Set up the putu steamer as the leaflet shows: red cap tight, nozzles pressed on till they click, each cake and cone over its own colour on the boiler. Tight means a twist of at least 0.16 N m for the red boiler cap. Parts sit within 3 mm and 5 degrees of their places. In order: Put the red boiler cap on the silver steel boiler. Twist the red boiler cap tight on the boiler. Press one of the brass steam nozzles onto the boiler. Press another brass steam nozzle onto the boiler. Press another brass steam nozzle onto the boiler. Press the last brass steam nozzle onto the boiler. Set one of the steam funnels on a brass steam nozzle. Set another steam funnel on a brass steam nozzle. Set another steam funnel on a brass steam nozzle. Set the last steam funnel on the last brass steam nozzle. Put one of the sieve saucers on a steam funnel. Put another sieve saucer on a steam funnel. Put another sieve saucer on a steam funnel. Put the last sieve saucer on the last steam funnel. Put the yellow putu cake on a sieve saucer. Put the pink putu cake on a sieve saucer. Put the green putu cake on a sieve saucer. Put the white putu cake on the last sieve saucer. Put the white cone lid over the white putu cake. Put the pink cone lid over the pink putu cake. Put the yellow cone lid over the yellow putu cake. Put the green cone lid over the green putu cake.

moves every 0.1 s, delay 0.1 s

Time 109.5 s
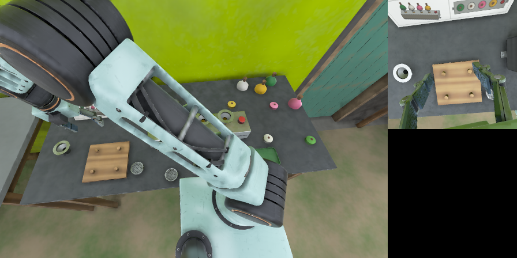C559 R388633332493598517592500538088e467527292 E496560

R439503491504470503500
R438508491503471504500
R439518490503472504500
R443528490502473504500
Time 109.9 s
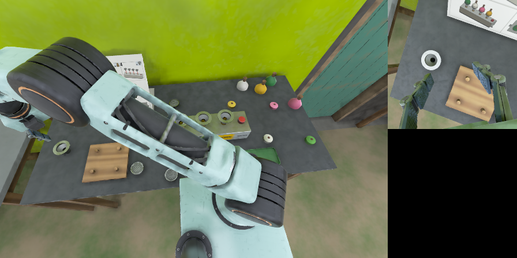C559 R362637328482597516567500574088e456545294 E496560

R455541492502476504500
R470549497502479504500
R484542500501485504500
R493530501500492503500
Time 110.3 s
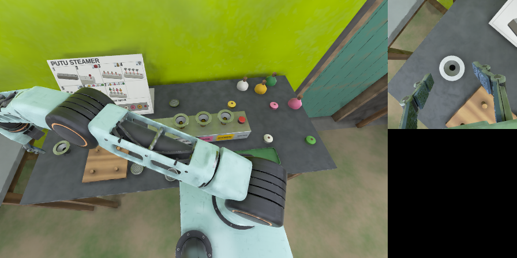C559 R348655325475596511541501591088e449566296 E496560

R497515501500497502500
R499506500
hold
hold
